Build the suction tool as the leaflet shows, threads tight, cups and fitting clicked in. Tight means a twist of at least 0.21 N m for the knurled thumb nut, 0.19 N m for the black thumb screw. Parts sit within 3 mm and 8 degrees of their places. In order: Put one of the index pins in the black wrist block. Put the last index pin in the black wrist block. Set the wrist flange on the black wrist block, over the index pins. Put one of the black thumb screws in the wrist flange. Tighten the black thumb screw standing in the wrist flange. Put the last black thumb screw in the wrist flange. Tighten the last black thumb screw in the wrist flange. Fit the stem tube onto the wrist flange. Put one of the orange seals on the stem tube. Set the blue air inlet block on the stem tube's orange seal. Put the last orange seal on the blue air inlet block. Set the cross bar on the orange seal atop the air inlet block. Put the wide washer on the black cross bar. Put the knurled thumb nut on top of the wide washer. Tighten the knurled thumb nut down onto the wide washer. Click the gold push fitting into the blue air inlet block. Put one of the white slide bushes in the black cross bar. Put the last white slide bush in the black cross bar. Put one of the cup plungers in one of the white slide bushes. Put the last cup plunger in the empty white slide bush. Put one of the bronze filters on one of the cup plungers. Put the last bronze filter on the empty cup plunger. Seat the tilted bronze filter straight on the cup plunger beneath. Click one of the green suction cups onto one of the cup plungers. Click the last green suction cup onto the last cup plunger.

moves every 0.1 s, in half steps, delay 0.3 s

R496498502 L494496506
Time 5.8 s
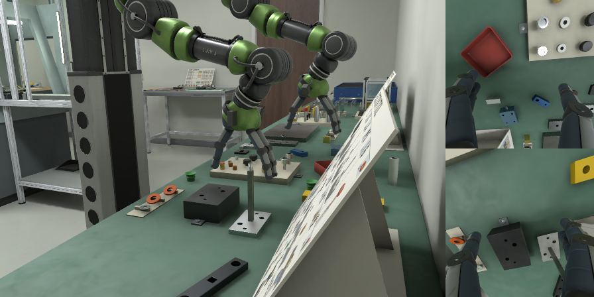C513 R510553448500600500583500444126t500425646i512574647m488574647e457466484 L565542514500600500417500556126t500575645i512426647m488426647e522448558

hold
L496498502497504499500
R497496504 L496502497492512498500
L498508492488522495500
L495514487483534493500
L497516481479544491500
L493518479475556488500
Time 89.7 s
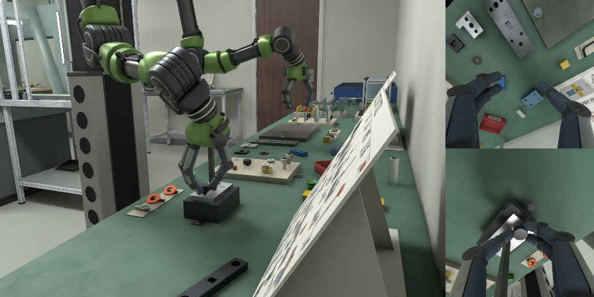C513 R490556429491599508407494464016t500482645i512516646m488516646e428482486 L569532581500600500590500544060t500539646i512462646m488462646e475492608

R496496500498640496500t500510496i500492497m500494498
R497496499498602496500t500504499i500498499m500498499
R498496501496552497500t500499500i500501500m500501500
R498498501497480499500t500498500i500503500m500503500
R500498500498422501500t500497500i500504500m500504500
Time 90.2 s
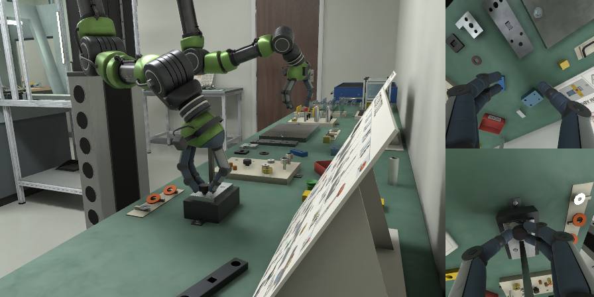C513 R489556429499599513410493544015t500482645i512514646m488514646e421488497 L569532581500600500590500545060t500539646i512462646m488462646e475492608

R501498502500382500500
R501498502500362500500
R504496503501354497500
R504496503501360497500
R504494503503396496500
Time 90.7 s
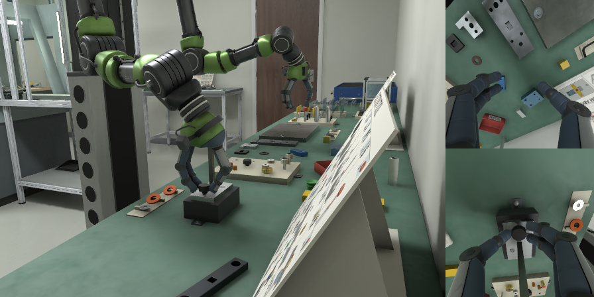C513 R489556429496599511404493527024t500478645i512519646m488518646e421488496 L569532581500600500590500544060t500539646i512462646m488462646e475492608

Ri500502500m500502500
Rt500499500i500503500m500503500
hold
R498498501500498500500
hold
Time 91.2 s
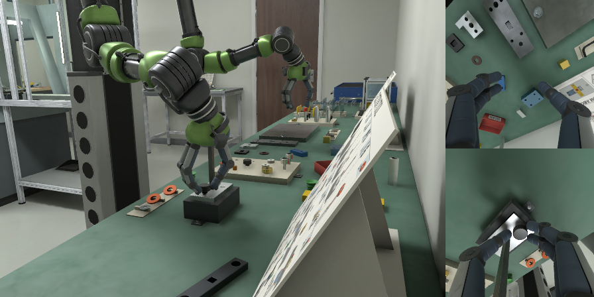C513 R490555429490599507411495455025t500478645i512520646m488520646e428482486 L569532581500600500590500544060t500539646i512462646m488462646e475492608

hold
Rt500503500i500496500m500497500
R499500503t500504500
R499500503500502500500i500496500m500497500
R499500503500510500500t500504500i500496500m500497500
R498500501500546500500m500497500
R496498500500586500500t500504499i500497499
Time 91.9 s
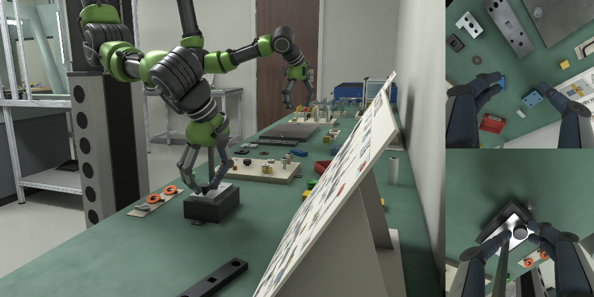C513 R490555429490599507412495453024t500479645i512520646m488520646e429482485 L569532581500600500590500544060t500539646i512462646m488462646e475492608

R493498499500620500500t500514494i500489496m500490497
R494498501500638500500t500524488i500482492m500483493
R494498501497644499500t500522489i500484494m500485494
R496496500497640499500t500516493i500489496m500491496
R496496500496602497500t500505498i500497499m500497499
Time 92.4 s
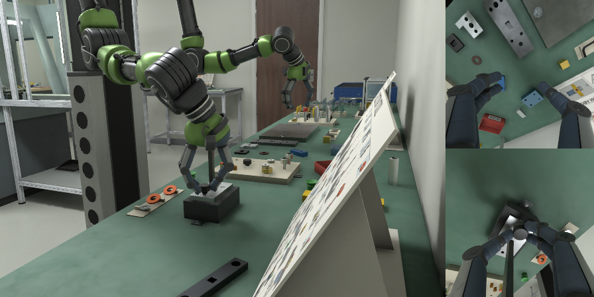C513 R490556429493599510401494487016t500482645i512516646m488516646e425485489 L569532581500600500590500545060t500539646i512462646m488462646e475492608

R496496500496552497500t500499500i500501500m500501500
R498496501499480498500t500498500i500503500m500503500
R498498501500422500500t500497500i500504500m500504500
R501498502500380500500t500498500
R502500504499362498500
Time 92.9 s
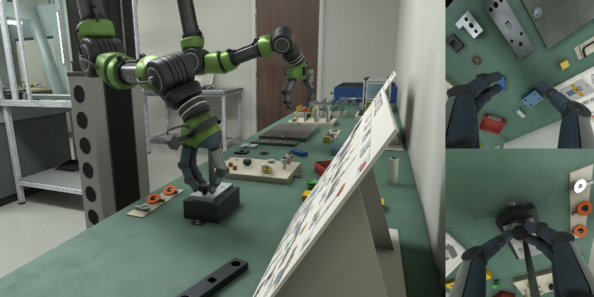C513 R489556429502599512422494562016t500481644i512515646m488515645e420489499 L569532581500600500590500544060t500539646i512462646m488462646e475492608

R504498503501354497500
R504496503501360497500t500498501i500498501m500499502
R503496501501398497500i500497501m500498501
R501498502501442497500m500497501
Rt500509497i500495498m500495498
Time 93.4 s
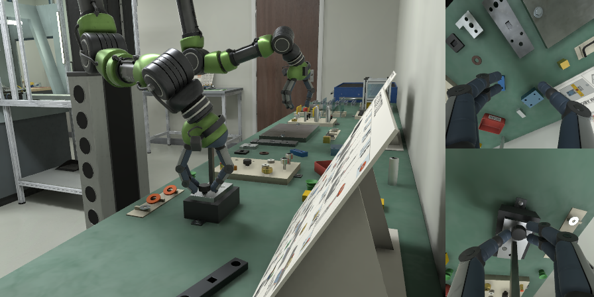C513 R489556429493599510400493497024t500478645i512519646m488519645e424485491 L569532581500600500590500544060t500539646i512462646m488462646e475492608

R498498501502500499500t500504500i500499500m500498500
R497496499500542500500t500504500
R499496498500586500500t500504499i500496499m500496499
R497496499500622500500t500514494i500488495m500489495
R496496500500638500500t500516493i500487495m500487495
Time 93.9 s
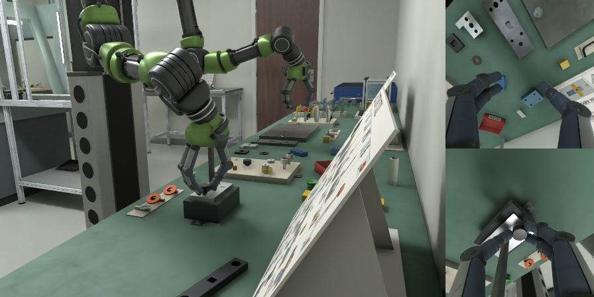C513 R489556429490599507411495455018t500480644i512516646m488515646e428482485 L569532581500600500590500544060t500539646i512462646m488462646e475492608

R496496500499644498500t500517493i500488495m500486495
R496496500496640497500t500513495i500491497m500490497
R498494501496602497500t500504499i500497499m500497499
R500494500496552497500t500499500i500501500m500501500
R500496500499480498500t500498500i500503500m500503500
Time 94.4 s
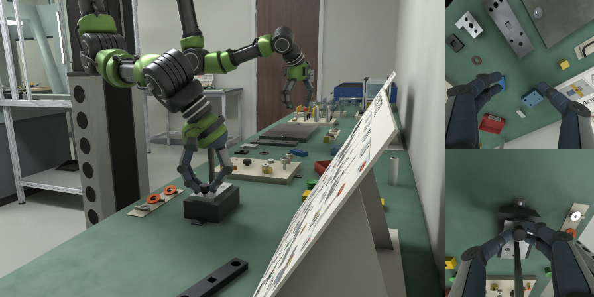C513 R489556429496599512404493526015t500481644i512513645m488514646e422487494 L569533581500600500590500545060t500539646i512462646m488462646e475492608

R503498501500422500500t500497500i500504500m500504500
R503498501500380500500
R504500503500362500500
R504498503501354497500
R502496504501360497500t500503501i500498501m500497501
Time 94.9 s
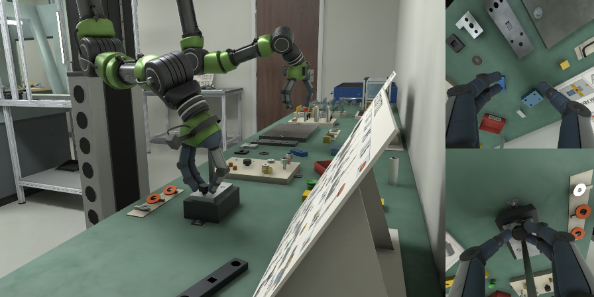C513 R489555429500599512414494551020t500478645i512516646m488516646e421488498 L569532581500600500590500544060t500539646i512462646m488462646e475492608

R501496502503398496500
R501494502501442497500t500504500
Rt500501500i500499500
R499496503500500500500t500508497i500493497m500493497
R498498501500542500500t500514494i500488495m500488495
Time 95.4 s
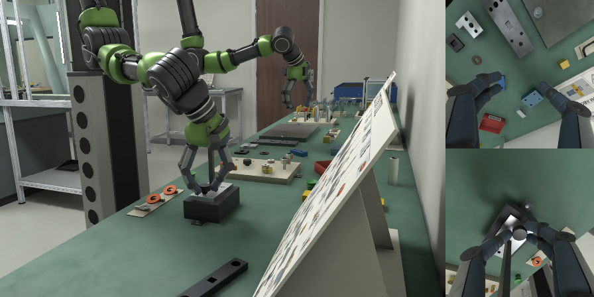C513 R489556429490599507407494463020t500479646i512517647m488517647e428483487 L569532581500600500590500544060t500539646i512462646m488462646e475492608

R497498499500586500500t500514494m500488495
R497498499500620500500t500513495
R495496498499638498500i500490497
R496498500499644498500
R496498500498640496500t500510496i500492497m500492497
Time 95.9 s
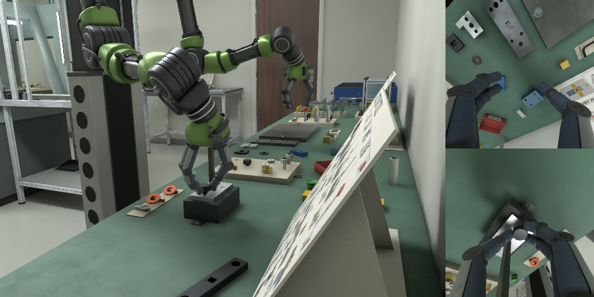C513 R490556429491599508405494471015t500482644i512515646m488514646e427483487 L569532581500600500590500544060t500539646i512462646m488462646e475492608

R497498499498602496500t500504499i500498499m500498499
R498498501496552497500t500499500i500501500m500501500
R499498503497480499500t500498500i500503500m500502500
R501498502498422501500t500497500i500503500m500503500
R503498501500382500500t500497500i500504500m500504500
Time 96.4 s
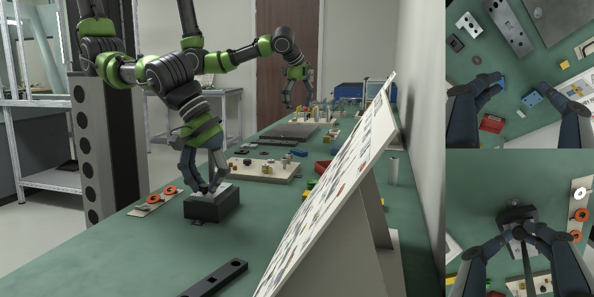C513 R489556429501599512418494557015t500482645i512514646m488514646e420489499 L569532581500600500590500545060t500539646i512462646m488462646e475492608

R503498501502362499500
R504496503501354497500
R504496503501360497500t500503500i500497500m500497500
R501496502501398497500
hold
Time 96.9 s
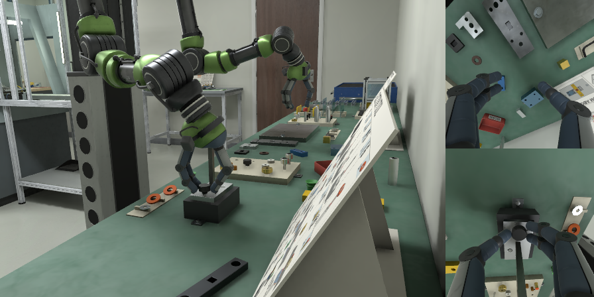C513 R489556429495599511402493517024t500477645i512519646m488518646e423487494 L569532581500600500590500544060t500539646i512462646m488462646e475492608

R498496501502476499500t500503500
R498498501502500499500t500503499i500498499m500497499
R498498501500542500500t500512495i500490496m500490496
R496498500500586500500t500516493i500487495m500486495
R496498500500620500500
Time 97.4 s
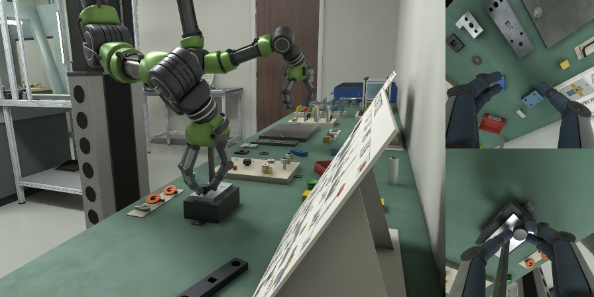C513 R490556429490599506411494455019t500480645i512517646m488516646e429482485 L569532581500600500590500544060t500539646i512462646m488462646e475492608

R496496500499638498500
R496496500499644498500t500517493i500488496m500488495
R497496499499640498500t500514495i500490497m500490496
R497496499498602496500t500505499i500497499m500497499
R497498499496552497500t500499500i500501500m500501500
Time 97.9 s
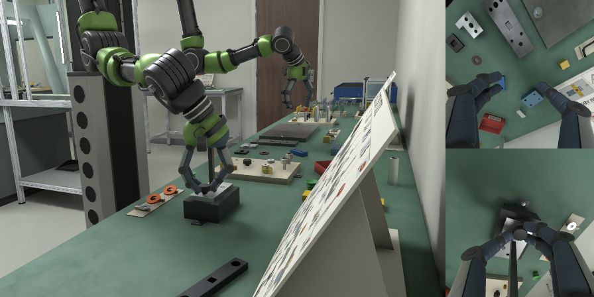C513 R489556429494599511400493506015t500482644i512514645m488513646e424486492 L569533581500600500590500545060t500539646i512462646m488462646e475492608

R498498501497482499500t500498500i500502500m500502500
R499498503498422501500t500497500i500503500m500503500
R501498502500382500500
R501500502500362500500
R504498503501354497500
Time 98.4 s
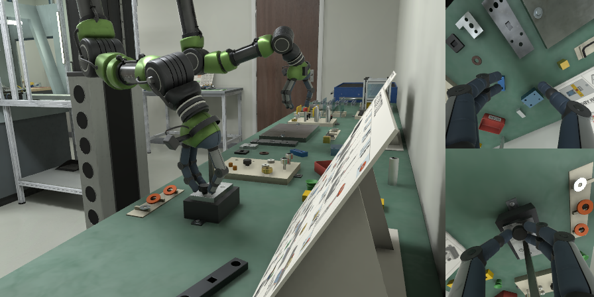C513 R489556429502599512420494560018t500480645i512515646m488515646e420489499 L569532581500600500590500544060t500539646i512462646m488462646e475492608

R502496504501360497500t500500499
R502494504503396496500
Ri500502500m500502500
Rt500500501i500503500m500504500
Ri500503500m500504500
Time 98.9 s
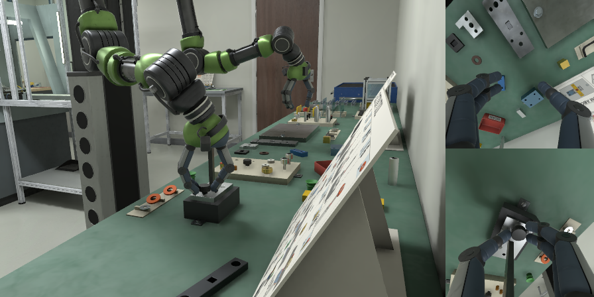C513 R489556429491599508403493478023t500478644i512518646m488517646e426484489 L569532581500600500590500544060t500539646i512462646m488462646e475492608

R498498501500498500500t500499501i500503500m500503500
Ri500502501
hold
Rt500503501i500497501m500497501
R500498500i500495500m500496500
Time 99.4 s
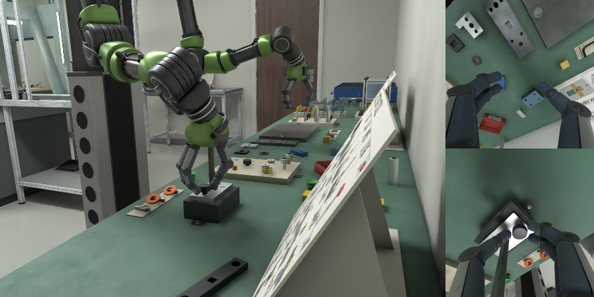C513 R489556429490599507412494454027t500477645i512521646m488521646e429482485 L569532581500600500590500544060t500539646i512462646m488462646e475492608

R503498501t500504500i500494500m500495500
R503498501500502500500t500501500i500498500m500499500
R501498502500510500500t500508497i500494498m500494498
R497498499500546500500t500515494i500489496m500489496
R497500499500586500500t500513495
R496498497500620500500
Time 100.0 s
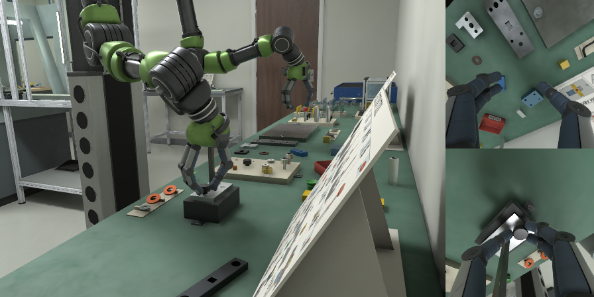C513 R490556429490599507411494454020t500480646i512517647m488518647e429482485 L569532581500600500590500544060t500539646i512462646m488462646e475492608

R496498500497638499500t500513495i500490496m500490497
R496498500497644499500t500515494i500489496m500489496
R496498500496638497500t500512496i500491497m500491497
R496498500498602496500t500504499i500497499m500497499
R496498502498552496500t500499500i500501500m500501500
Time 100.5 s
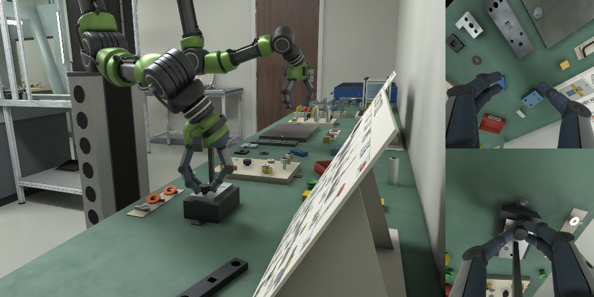C513 R490556429495599512402493517015t500483644i512515646m488515646e424486492 L569532581500600500590500545060t500539646i512462646m488462646e475492608

R498498501499480498500t500498500i500502500m500503500
R499500503498420501500t500497500i500504500m500504500
R501500502498380501500
R501500502500362500500t500498500
R504498503501356497500t500499499
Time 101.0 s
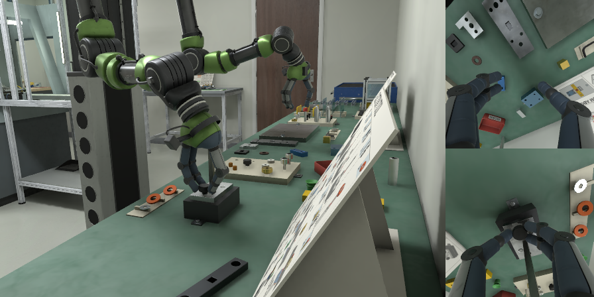C513 R489556429501599512418494556020t500480645i512517646m488517646e420489499 L569532581500600500590500544060t500539646i512462646m488462646e475492608

R504496503503360496500t500499500i500497500m500497500
R504494503503398496500t500499501m500496501
R504494503t500498501
Rt500507498i500495498m500496498
R501498502500500500500t500520492i500486495m500487494
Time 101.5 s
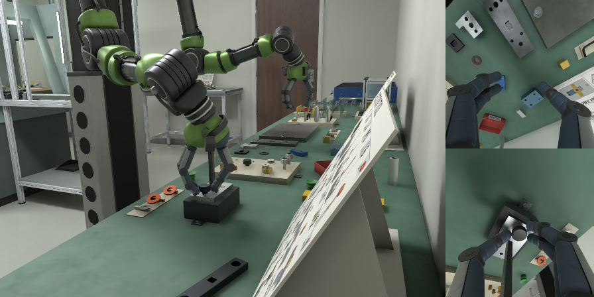C513 R489556429491599508405494470024t500477645i512518646m488518646e426484489 L569532581500600500590500544060t500539646i512462646m488462646e475492608

R500500500500542500500t500529486i500478491m500479490
R499500498500586500500i500479491
R496498497500620500500t500523489m500480491
R495496498499638498500
R495496498497644499500t500522490m500481492
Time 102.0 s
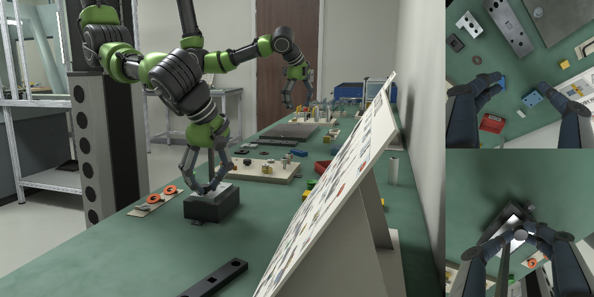C513 R490556429491599508407494464014t500484643i512515645m488515645e428482486 L569532581500600500590500544060t500539646i512462646m488462646e475492608

R497496499497640499500t500517493i500485494m500485494
R497496499498602496500t500506498i500495498m500495498
R500496500498552496500t500499500i500501500m500501500
R498496501499480498500t500498500i500502500m500502500
R499498503498422501500t500498500i500502500m500502500
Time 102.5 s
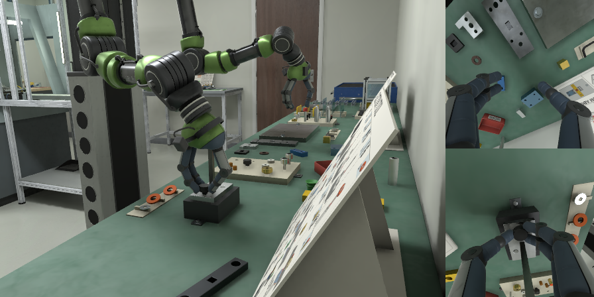C513 R490556429499599513415493552014t500483643i512514645m488514645e421488497 L569532581500600500590500545060t500539646i512462646m488462646e475492608

R501498502498380501500
R502500504500362500500
R504498503501354497500t500501499
R502496504503360496500t500496502i500499501m500498501
R502496504503398496500t500504500i500495499m500495499
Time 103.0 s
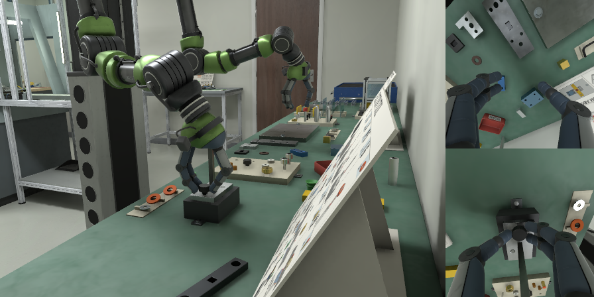C513 R489556429496599511404493527020t500479644i512517646m488517646e422488496 L569532581500600500590500544060t500539646i512462646m488462646e475492608

R501496502t500517494i500486495m500486495
Rt500530485i500477489m500478489
R500496500500500500500t500526486m500479490
R499494498500542500500t500524488i500478490
R498494496500586500500t500523489i500479491m500480491
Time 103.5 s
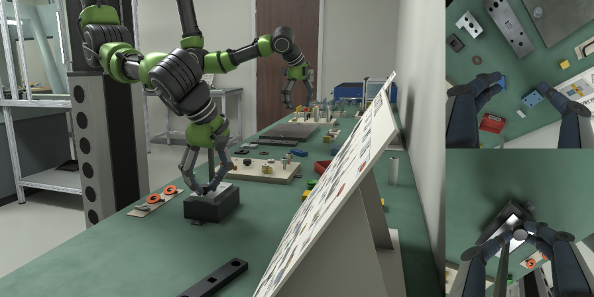C513 R490556429490599507410494456015t500482643i512515646m488514645e428482486 L569532581500600500590500544060t500539646i512462646m488462646e475492608

R498494496499620498500
R496494497499638498500
R496494497497644499500t500522490m500481492
R495494496497640499500t500517493i500485494m500486494
R496494497496602497500t500506498i500495498m500495498
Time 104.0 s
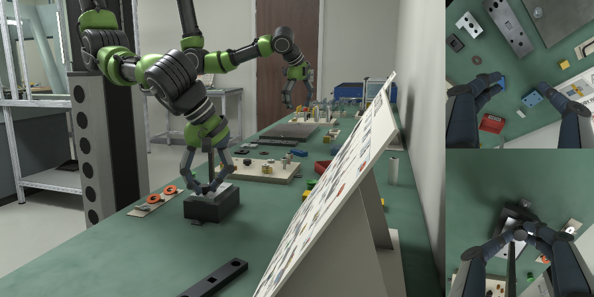C513 R490556429493599511400493497013t500483643i512514645m488513645e426484489 L569532581500600500590500545060t500539646i512462646m488462646e475492608

R497496499496552497500t500499500i500501500m500501500
R497496499498480496500t500498500i500502500m500502500
R500496500500420500500t500498500i500502500m500502500
R501498502500380500500
R502500504500362500500
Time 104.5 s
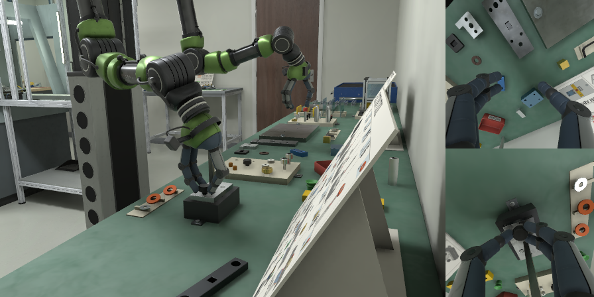C513 R490556429502599512422494563017t500481644i512515646m488515646e420489499 L569532581500600500590500544060t500539646i512462646m488462646e475492608

R502498504501356497500m500500499
R502496504501360497500t500496502i500499501m500499501
R502496504503398496500t500504499i500496499m500496499
R502496504501440497500t500516494i500487495m500488496
R501498502502476499500t500528486i500478490m500479490
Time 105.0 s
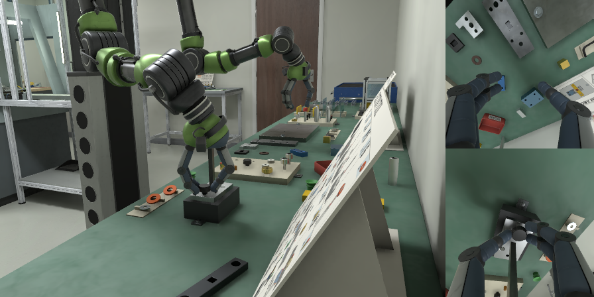C513 R489556429492599509401493488020t500479644i512517646m488516645e424485491 L569532581500600500590500544060t500539646i512462646m488462646e475492608

R500496500500500500500t500526487i500478490m500479490
R499496498500542500500
R498496496500586500500t500524489
R498496496500622500500t500523489m500480491
R498496496499638498500i500480491
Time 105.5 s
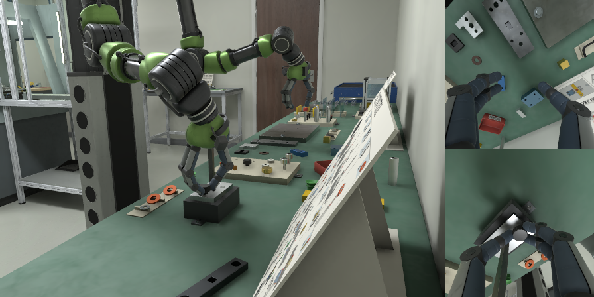C513 R489556429490599507411494455013t500483643i512514645m488513645e429482485 L569532581500600500590500544060t500539646i512462646m488462646e475492608

R498496496499646498500
R498496496496640497500t500518493i500485494m500485494
R498496496496602497500t500506498i500495498m500495498
R499496498496550497500t500499500i500501500m500501500
R499496498499480498500t500498500i500502500m500502500
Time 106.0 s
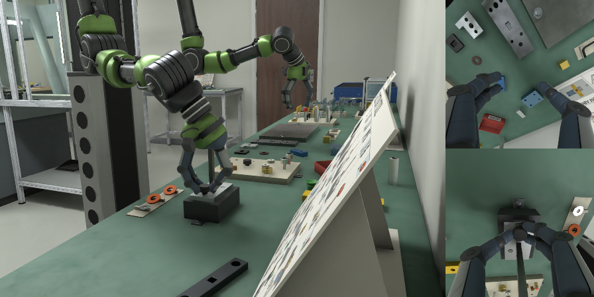C513 R489556429497599513407493536013t500483643i512513645m488513645e423487494 L569532581500600500590500545060t500539646i512462646m488462646e475492608

R498496501500420500500t500498500
R499498503500380500500
R500498504502360499500t500499500m500499499
R503498505501354497500
R504498507503360496500
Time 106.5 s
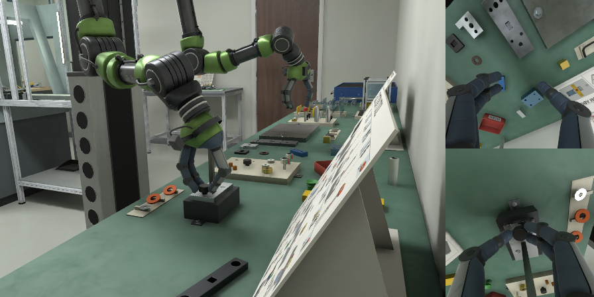C513 R489556428498599512411493544019t500480643i512516646m488517646e421488498 L569532581500600500590500544060t500539646i512462646m488462646e475492608

R503496505503396496500
Rt500501499
hold
Rt500502500
Rt500502500
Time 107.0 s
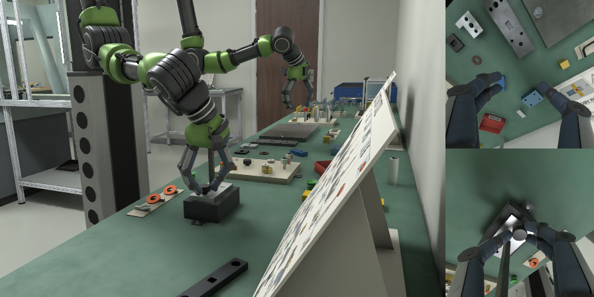C513 R489556429490599507409494459020t500479643i512516646m488516645e428483487 L569532581500600500590500544060t500539646i512462646m488462646e475492608

Rt500502500
Rt500494503i500502501m500499502
Rt500506499i500493498m500495499
R501500502t500519493i500484494m500485495
R501498502t500529485i500476489m500478489
R501498502500508500500t500525487
R500498500500544500500i500477490m500478490
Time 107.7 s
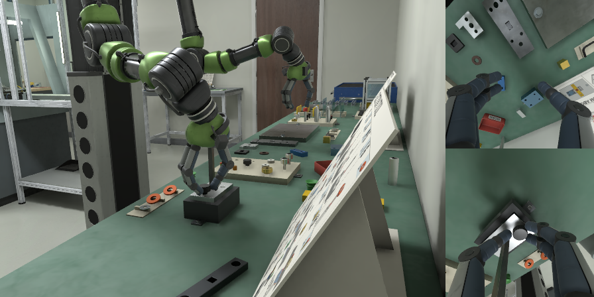C513 R490556429490599507411494454020t500478644i512516646m488516646e429482485 L569532581500600500590500544060t500539646i512462646m488462646e475492608

R497498499500586500500t500523489m500479491
R496498497500622500500
R496498497497638499500i500479491
R495498498497644499500t500523489m500480491
R496498497498638496500t500517493i500485494m500485494
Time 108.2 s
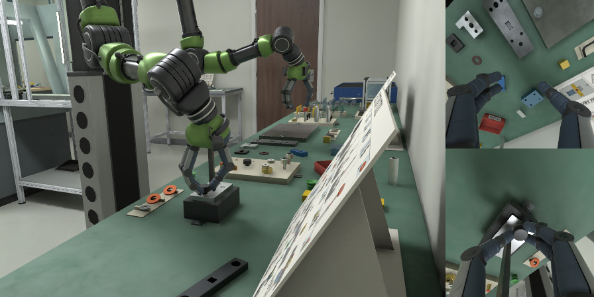C513 R490556429491599509405494471013t500483643i512514645m488514645e427483487 L569532581500600500590500544060t500539646i512462646m488462646e475492608

R497498499498602496500t500506498i500495498m500495498
R499498498498552496500t500499500i500501500m500501500
R500498500499480498500t500498500i500502500m500502500
R501500502500422500500t500498500i500502500m500502500
R501500502500380500500
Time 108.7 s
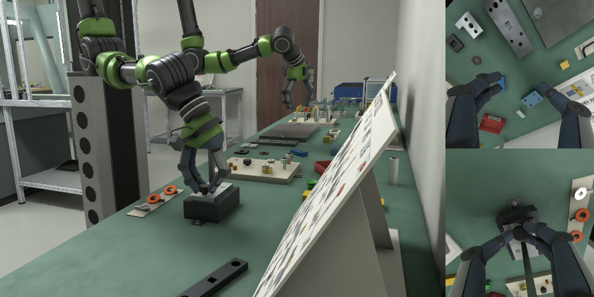C513 R490556429501599512418494557014t500483643i512514646m488514646e421488498 L569533581500600500590500545060t500539646i512462646m488462646e475492608

R502498504500362500500
R503496505501354497500
R503496505501360497500t500496502i500499501m500499501
R502496504503398496500t500508499i500493498m500492498
Rt500520492i500483493m500483493
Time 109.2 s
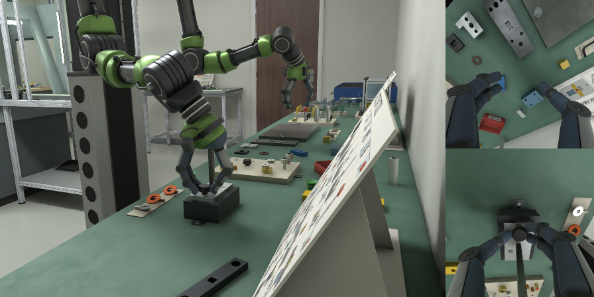C513 R489556428496599511404493527020t500479643i512517646m488517646e423486493 L569532581500600500590500544060t500539646i512462646m488462646e475492608

Rt500530485i500476489m500476489
R500496500500500500500t500525487i500478490m500479490
R499494498500542500500t500523489
R499494498500586500500i500479491m500481491
R498494496499620498500t500522490m500481492
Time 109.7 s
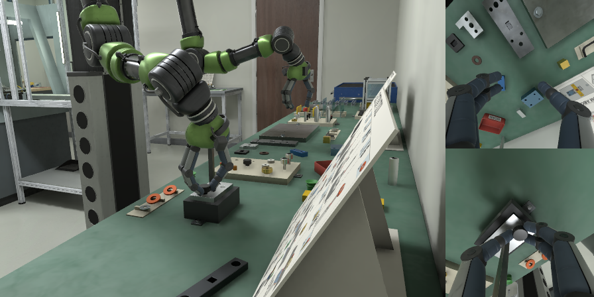C513 R489556429490599507411494455014t500483643i512515645m488513645e429482485 L569532581500600500590500544060t500539646i512462646m488462646e475492608

R497494499499638498500i500480492
R497496499497644499500
R497496499497638499500t500516493i500486494m500486494
R497496499498602496500t500506498i500495498m500496498
R499496498498552496500t500499500i500501500m500501500
